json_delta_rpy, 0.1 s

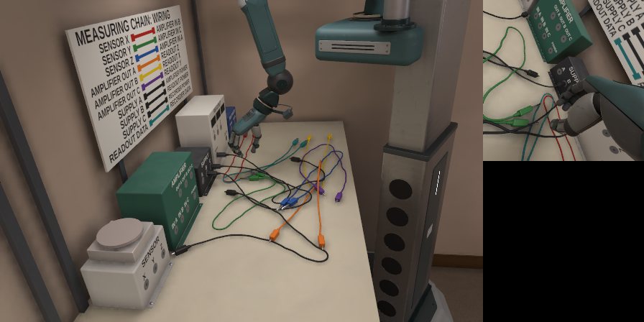R 330 272 91, 15 -10 -98, 53 85 0, 28, tips 15 25 124, 24 68 125, 6 69 125. Base. Camera -381 1036 567, 62 -65 -44, -75 -66 -9

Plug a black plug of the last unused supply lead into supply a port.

{"arm": {"position": {"x": -7.7, "y": 25.7, "z": -2.1}, "rotation": {"roll": -0.2, "pitch": 0.2, "yaw": 2.9}}}
